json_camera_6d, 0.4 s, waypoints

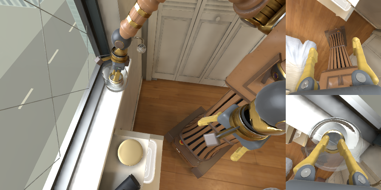R -130 -93 671, -26 52 82, -16 -85 49, 26. L 211 119 387, 0 50 87, -59 -70 40, 100. Camera 724, 0 -50 -87
{"right": {"position": [-0.130, -0.093, 0.671], "rotation": [-0.954, 0.001, -0.301, -0.157, -0.855, 0.495], "gripper": 0.026}, "left": {"position": [0.211, 0.119, 0.387], "rotation": [-0.806, 0.513, -0.295, -0.592, -0.698, 0.403], "gripper": 0.100}}

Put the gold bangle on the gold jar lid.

{"right": {"position": [-0.130, -0.118, 0.627], "rotation": [-0.953, 0.004, -0.304, -0.160, -0.857, 0.491], "gripper": 0.029}, "left": {"position": [0.211, 0.119, 0.387], "rotation": [-0.806, 0.512, -0.297, -0.591, -0.699, 0.402], "gripper": 0.100}}
